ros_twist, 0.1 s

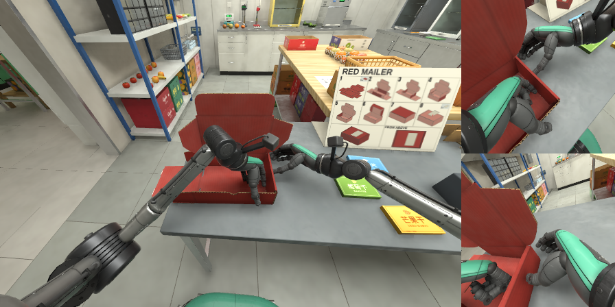R 545 -110 48, -3 85 -52, 100 3 -2, 63, tips 14 6 124, 21 84 125, 4 84 125, -12 85 122, -28 86 109. L 433 -62 40, -43 -32 -84, -88 34 32, 52, tips 16 -1 124, 12 -91 125, 6 -44 73, -10 -40 65, -21 -40 58. Base. Head 4 32. Camera 181 6 441, 71 6 -70, 7 -100 -1

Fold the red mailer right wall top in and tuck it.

right_twist: {linear: {x: -0.022, y: -0.012, z: 0.001}, angular: {x: -0.14, y: 0.03, z: -0.41}}
right_gripper: {position: 0.054}
right_thumb: {thumb_x: 0.000, thumb_y: 0.000, thumb_z: 0.000}
right_index: {index_x: 0.000, index_y: 0.000, index_z: 0.000}
right_middle: {middle_x: 0.000, middle_y: 0.000, middle_z: 0.000}
right_ring: {ring_x: 0.000, ring_y: 0.000, ring_z: 0.000}
right_little: {little_x: 0.000, little_y: 0.000, little_z: 0.000}
left_twist: {linear: {x: 0.000, y: 0.000, z: 0.000}, angular: {x: 0.00, y: 0.00, z: 0.00}}
left_gripper: {position: 0.048}
left_thumb: {thumb_x: 0.000, thumb_y: 0.000, thumb_z: 0.000}
left_index: {index_x: 0.000, index_y: 0.000, index_z: 0.000}
left_middle: {middle_x: 0.000, middle_y: 0.000, middle_z: 0.000}
left_ring: {ring_x: 0.000, ring_y: 0.000, ring_z: 0.000}
left_little: {little_x: 0.000, little_y: 0.000, little_z: 0.000}
cmd_vel: {linear: {x: 0.000, y: 0.000}, angular: {z: 0.00}}
head: {pan: 0.00, tilt: 0.00}
